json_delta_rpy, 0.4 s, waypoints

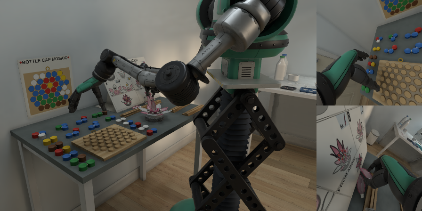R 325 -580 41, 7 -10 -99, -68 -74 2, 12, tips 15 28 124, 15 67 126, 6 43 70, -10 40 62, -21 40 56. L 549 14 166, 0 0 -100, -100 0 0, 96, tips 15 12 123, 21 -106 124, 4 -106 125, -13 -107 122, -28 -104 102. Base. Camera 279 882 476, 0 -95 -32, -100 0 1

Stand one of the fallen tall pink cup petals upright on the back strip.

{"right": {"position": {"x": 0.4, "y": 0.0, "z": -13.3}, "grip": 0.00, "thumb": {"thumb_x": 0.1, "thumb_y": 3.2, "thumb_z": -1.1}, "index": {"index_x": 0.5, "index_y": -2.4, "index_z": -1.2}, "middle": {"middle_x": -0.1, "middle_y": -0.1, "middle_z": 0.5}, "ring": {"ring_x": -0.1, "ring_y": -0.4, "ring_z": 0.5}, "little": {"little_x": 0.4, "little_y": -0.1, "little_z": 0.5}}, "left": {"position": {"x": -0.1, "y": 0.1, "z": 0.1}, "rotation": {"roll": 0.0, "pitch": -0.1, "yaw": 0.1}}, "base": {"forward": 0.1, "left": 0.1, "turn_left": 0.0}}
